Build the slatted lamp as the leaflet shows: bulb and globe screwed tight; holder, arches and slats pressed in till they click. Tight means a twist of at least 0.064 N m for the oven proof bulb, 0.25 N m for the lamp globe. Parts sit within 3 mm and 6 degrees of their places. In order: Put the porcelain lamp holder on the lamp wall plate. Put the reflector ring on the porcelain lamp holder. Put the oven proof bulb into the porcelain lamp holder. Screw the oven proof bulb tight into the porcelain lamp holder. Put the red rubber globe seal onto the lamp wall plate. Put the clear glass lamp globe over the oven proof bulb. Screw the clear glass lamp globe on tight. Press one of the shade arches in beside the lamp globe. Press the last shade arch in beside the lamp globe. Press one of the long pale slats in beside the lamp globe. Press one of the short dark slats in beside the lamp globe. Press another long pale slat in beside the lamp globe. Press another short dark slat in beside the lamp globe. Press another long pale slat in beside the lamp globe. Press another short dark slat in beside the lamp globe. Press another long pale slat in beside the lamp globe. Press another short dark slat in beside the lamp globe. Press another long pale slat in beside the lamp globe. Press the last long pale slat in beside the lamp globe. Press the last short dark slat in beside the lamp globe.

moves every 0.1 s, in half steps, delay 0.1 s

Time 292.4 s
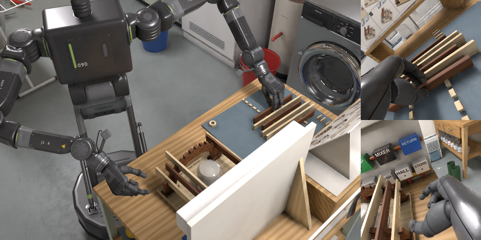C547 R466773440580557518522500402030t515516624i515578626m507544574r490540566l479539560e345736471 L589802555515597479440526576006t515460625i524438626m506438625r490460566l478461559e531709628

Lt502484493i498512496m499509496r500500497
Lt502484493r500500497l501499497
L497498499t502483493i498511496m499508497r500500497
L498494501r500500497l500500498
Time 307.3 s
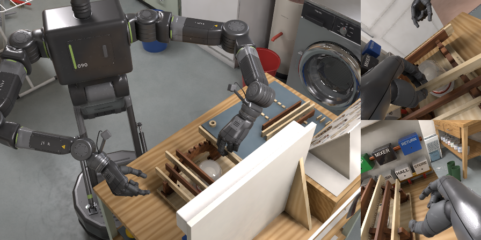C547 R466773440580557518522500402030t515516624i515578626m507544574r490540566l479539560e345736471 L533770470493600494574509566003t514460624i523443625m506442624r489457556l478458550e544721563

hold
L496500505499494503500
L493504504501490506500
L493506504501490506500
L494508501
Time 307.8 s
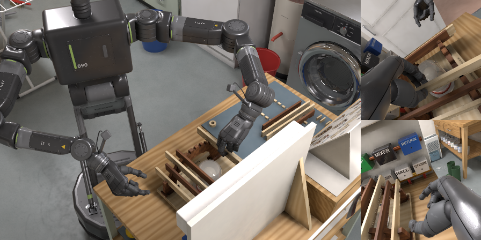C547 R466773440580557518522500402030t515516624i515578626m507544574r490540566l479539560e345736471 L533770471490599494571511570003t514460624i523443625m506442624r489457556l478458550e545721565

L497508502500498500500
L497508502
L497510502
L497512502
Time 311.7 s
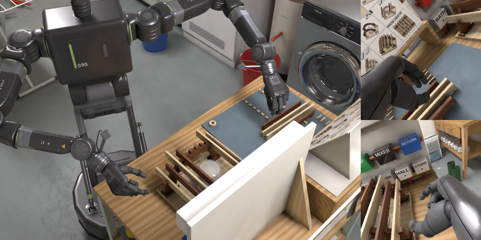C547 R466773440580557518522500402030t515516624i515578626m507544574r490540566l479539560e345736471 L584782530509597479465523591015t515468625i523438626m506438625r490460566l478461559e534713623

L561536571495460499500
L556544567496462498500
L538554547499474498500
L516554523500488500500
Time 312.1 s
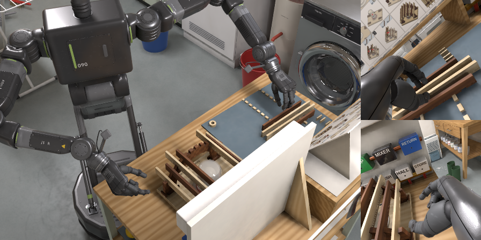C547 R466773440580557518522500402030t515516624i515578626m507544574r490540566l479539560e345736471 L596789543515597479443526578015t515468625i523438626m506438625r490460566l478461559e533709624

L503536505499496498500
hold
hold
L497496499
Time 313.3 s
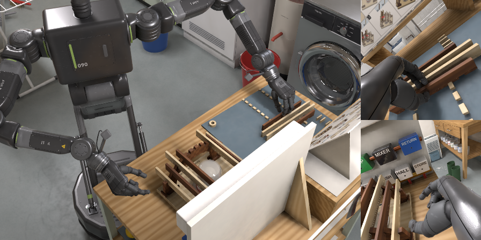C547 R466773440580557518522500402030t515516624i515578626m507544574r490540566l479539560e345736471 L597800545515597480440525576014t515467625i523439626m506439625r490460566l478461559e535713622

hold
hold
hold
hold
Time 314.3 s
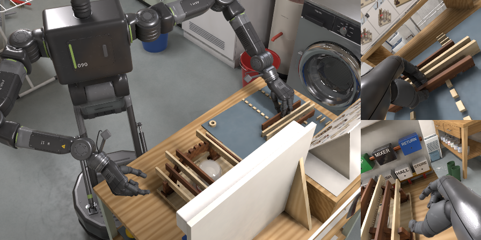C547 R466773440580557518522500402030t515516624i515578626m507544574r490540566l479539560e345736471 L597802545516597479440526576007t515462625i524441626m506441626r490460566l478461559e535714621

L496498500t500494497i499508498m500505498r500500499
L495492499t501488495i498512497m499510497r500500497l501499498
L496468498t502484492i498515495m499512495
L493438497i498513495r500500497l501499497
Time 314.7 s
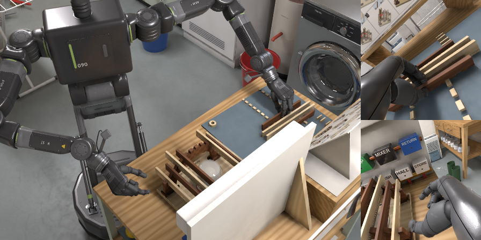C547 R466773440580557518522500402030t515516624i515578626m507544574r490540566l479539560e345736471 L596801545515597479440526576004t515460624i524441626m506441626r490460565l479461559e535714621

L478414478502510499500t502482493i498511496m500508496r500500497
L459412455503524501500r500500497l500500498
L445426435504534500500r500500497l500500498
L439442429504540500500r500500497l500500498
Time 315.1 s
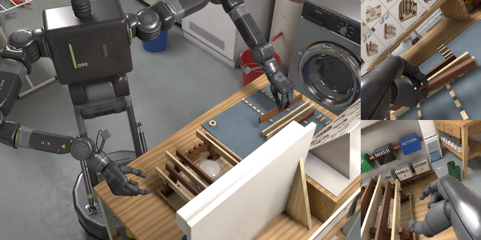C547 R466773440580557518522500402030t515516624i515578626m507544574r490540566l479539560e345736471 L593788542514597480445524580003t515461624i524444626m506443625r490460561l479460556e533707624

L438454427504542500500
L441452424503542501500r500499498l500499498
L439454422504542500500
L436456424504542500500
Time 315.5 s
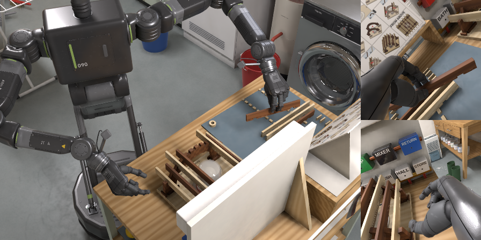C547 R466773440580557518522500402030t515516624i515578626m507544574r490540566l479539560e345736471 L582778528509598480469522593003t515461624i524444626m506443625r490460559l478460553e533712624

L433458423504542500500r500499498l500499498
L433456423504544500500
L438456423504542500500
L439458422504542500500r500498499
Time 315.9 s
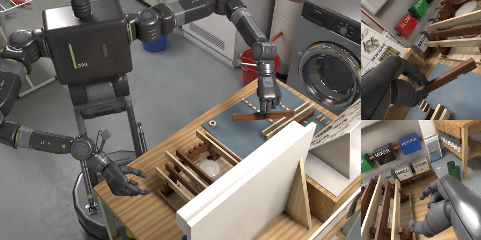C547 R466773440580557518522500402030t515516624i515578626m507544574r490540566l479539560e345736471 L569770513504598481497519598003t515461624i524444626m506443625r490459556l478458551e538715616

L438460420504542500500
L435460418504542500500
L432466422504540500500
L429470424504542500500
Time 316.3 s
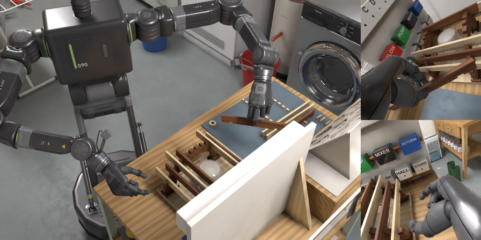C547 R466773440580557518522500402030t515516624i515578626m507544574r490540566l479539560e345736471 L557763497499599484525516595003t515461624i524444626m506443625r490457555l478458551e543718602

L428478426504542500500
L429482428504542500500t503482493
L426490427504540500500
L423494425504540500500
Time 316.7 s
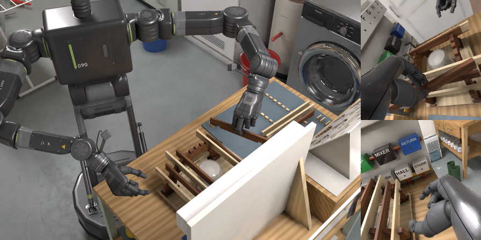C547 R466773440580557518522500402030t515516624i515578626m507544574r490540566l479539560e345736471 L543759483495599488551512585003t515461624i524444626m506443625r490457555l478458551e546720583

L428506431504538500500e489508395
L439516441504534500500e484504411
L465526465502520499500
L486530488
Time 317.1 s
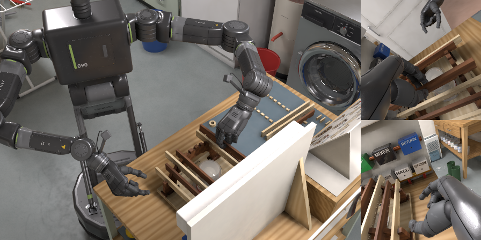C547 R466773440580557518522500402030t515516624i515578626m507544574r490540566l479539560e345736471 L530760469493600493572510569003t515461624i524444626m506443625r490457555l478458551e544722563

L498524504
L497514507
hold
hold
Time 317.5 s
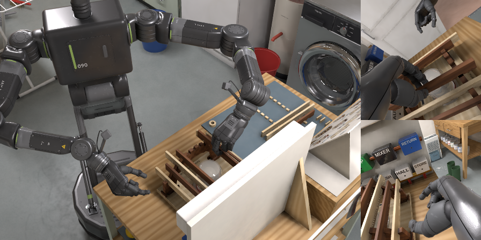C547 R466773440580557518522500402030t515516624i515578626m507544574r490540566l479539560e345736471 L528765467493600494574510567003t515461624i524444626m506443625r490457555l478458551e544723561

L498496501500502500500
L498496501
hold
hold
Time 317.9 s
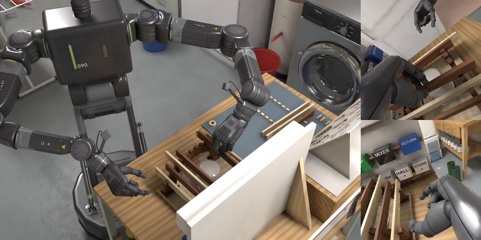C547 R466773440580557518522500402030t515516624i515578626m507544574r490540566l479539560e345736471 L528765467493600494574510566003t515461624i524444626m506443625r490457555l478458551e544724561

L496500500502496499500t504481493
L495504499505492497500
L495508499505492497500
L495508499503496498500
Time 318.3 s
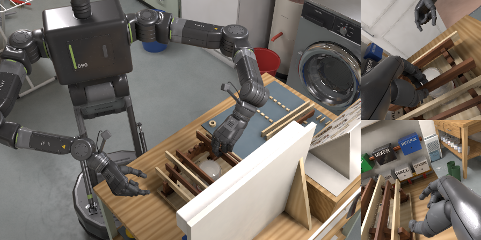C547 R466773440580557518522500402030t515516624i515578626m507544574r490540566l479539560e345736471 L528766467494600496572508569003t516461624i524443626m506443625r490457555l478458551e544723561

L496508500
L497508502
L498510504
L498510504
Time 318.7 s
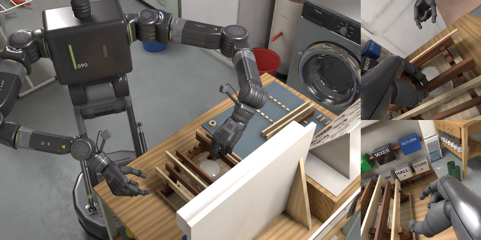C547 R466773440580557518522500402030t515516624i515578626m507544574r490540566l479539560e345736471 L528768467494600496572507570003t516461624i524443626m506443625r490457555l478458551e544724560

L498512504
L498516504502500499500
L497496502500500500500
L496488500500500500500
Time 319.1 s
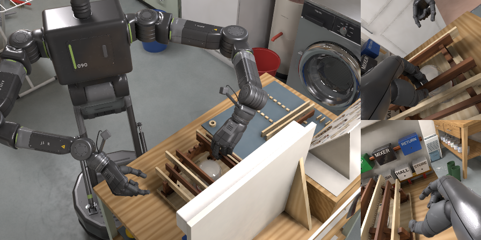C547 R466773440580557518522500402030t515516624i515578626m507544574r490540566l479539560e345736471 L528770467494600497571506570003t515461624i524443626m506442625r490457555l478458551e544725560

hold
hold
L497496502
hold
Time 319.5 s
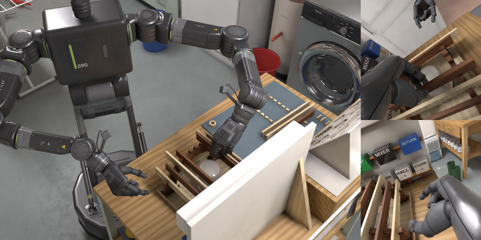C547 R466773440580557518522500402030t515516624i515578626m507544574r490540566l479539560e345736471 L528769467494600497572506570003t516461624i524443626m506442625r490457555l478458551e544724560

hold
L497500502
L497504502
L498506501
L499508503497500499500
L499508503i497511495
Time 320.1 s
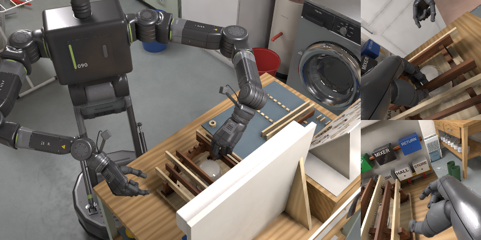C547 R466773440580557518522500402030t515516624i515578626m507544574r490540566l479539560e345736471 L528770467494600496572507570003t516461624i524443626m506442625r490457555l478458551e544725560

L498508504
L498508504499500498500
L499510503
L499510503
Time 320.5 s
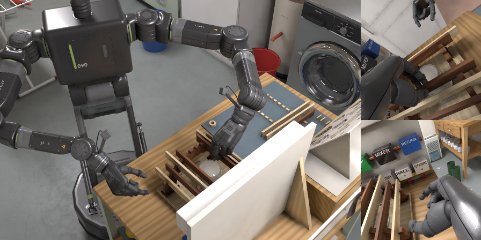C547 R466773440580557518522500402030t515516624i515578626m507544574r490540566l479539560e345736471 L528771467494600495571508570003t515461624i524444625m506443625r490457555l478458551e544725561

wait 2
L498508501t502491497i499505499m500504499
L498506501t499500500i500501500m500501500
L498504501t500501500i500499500m500499500
L499498503t500501500i500498500m500498500
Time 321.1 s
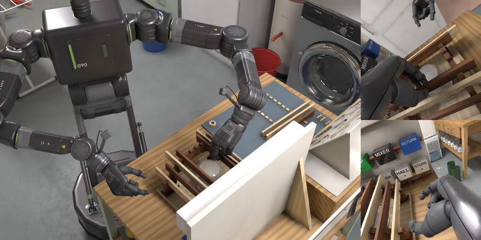C547 R466773440580557518522500402030t515516624i515578626m507544574r490540566l479539560e346736471 L528771467495600494572508569004t515462625i524443626m507442625r490457555l478458551e544725561

L506476510500494500500t500501500i500498500m500498500
L515456521497488499500t500502500i500497500m500497500
L536466541496476500500t500506500i500496499m500496499r500502504l500501503
L557492561496466500500i499499498m499499498r500501503
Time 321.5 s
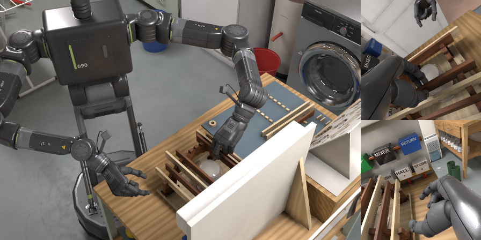C547 R466773440580557518522500402030t515516624i515578626m507544574r490540566l479539560e345736471 L529768468495600494569508572012t515463625i524437627m507436627r490457555l478458551e544724564

L570512575496460500500i500499499m499500499r500502506l501502506
L569516577494458501500i500501500m500502500r500501504l501501503
L567516574493458500500l501502503
L568516571493458500500r500500502l501501503
